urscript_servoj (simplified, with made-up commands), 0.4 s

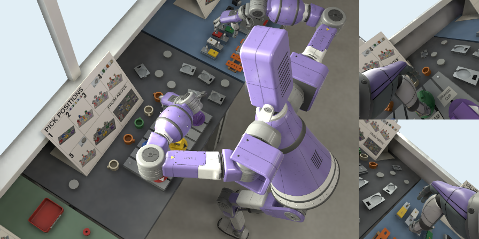R joints 115 97 -84 119 83 -55 15, 441 -388 183, 0 0 -100, 98 18 1, 63, tips 15 7 125, 23 86 125, 6 86 125, -10 40 66. L joints 116 34 -101 126 43 -76 90, 459 20 100, -1 -4 -100, -98 19 0, 77, tips 15 -1 125, 24 -93 126, 6 -93 126, -10 -40 65. Torso joints 395. Base. Camera 32 742 1623, 22 -40 -89, -85 -52 2
right: servoj([2.0036, 1.6940, -1.4678, 2.0841, 1.4407, -0.9565, 0.2609])
right: rq_move(86)
right: set_thumb([0.015, 0.007, 0.125])
right: set_index([0.023, 0.086, 0.125])
right: set_middle([0.006, 0.086, 0.125])
right: set_ring([-0.010, 0.040, 0.066])
left: servoj([2.0166, 0.5999, -1.7641, 2.1969, 0.7419, -1.3325, 1.5717])
left: rq_move(50)
left: set_thumb([0.015, -0.001, 0.125])
left: set_index([0.024, -0.093, 0.126])
left: set_middle([0.006, -0.093, 0.126])
left: set_ring([-0.010, -0.040, 0.065])
set_torso([0.395])
set_base([0.000, 0.000, 0.0000])

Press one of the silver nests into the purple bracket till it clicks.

right: servoj([2.0041, 1.6949, -1.4675, 2.0838, 1.4425, -0.9561, 0.2592])
right: rq_move(87)
right: set_thumb([0.015, 0.008, 0.125])
left: servoj([1.9903, 0.1536, -1.6990, 1.9558, 0.8257, -1.6905, 1.9259])
left: rq_move(51)
left: set_thumb([0.016, -0.001, 0.125])
left: set_index([0.023, -0.093, 0.126])
left: set_ring([-0.010, -0.041, 0.066])
set_base([0.000, 0.000, 0.0001])
